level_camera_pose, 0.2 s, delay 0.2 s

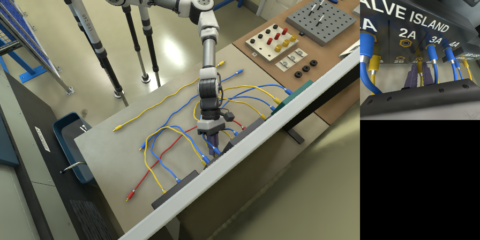R 119 681 199, 11 59 -80, -66 -56 -50, 14. Base. Camera 769, -1 90 43, 100 1 0
R530670300511559420434444450014 B500500500

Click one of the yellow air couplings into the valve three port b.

R532670298511559420434444450000
